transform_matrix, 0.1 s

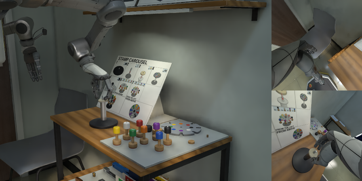R 539 44 930, 1 0 -100, 34 -94 0, 37, tips 14 25 134, 26 79 136, 7 77 134, -11 47 60. L 391 373 1002, 9 -50 -86, -20 -86 47, 104, tips 9 10 133, 25 -112 135, 6 -113 135, -11 -113 131. Base. Camera -110 -1051 1238, 59 78 -22, 79 -61 -1
right matrix: 0.940 0.341 0.006 0.539 0.341 -0.940 -0.003 0.044 0.005 0.004 -1.000 0.930; gripper: 0.037; thumb: 0.014 0.025 0.134; index: 0.026 0.079 0.136; middle: 0.007 0.077 0.134; ring: -0.011 0.047 0.060
left matrix: 0.977 -0.196 0.088 0.391 -0.128 -0.859 -0.495 0.373 0.172 0.472 -0.864 1.002; gripper: 0.104; thumb: 0.009 0.010 0.133; index: 0.025 -0.112 0.135; middle: 0.006 -0.113 0.135; ring: -0.011 -0.113 0.131
base: 0.000 0.000 0.000

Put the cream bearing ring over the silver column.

right matrix: 0.931 0.357 0.070 0.551 0.357 -0.934 0.018 0.028 0.072 0.008 -0.997 0.953; gripper: 0.056; thumb: 0.013 0.015 0.134; index: 0.026 0.087 0.136; middle: 0.007 0.088 0.136; ring: -0.011 0.046 0.067
left matrix: 0.977 -0.196 0.089 0.391 -0.128 -0.860 -0.494 0.373 0.173 0.471 -0.865 1.002
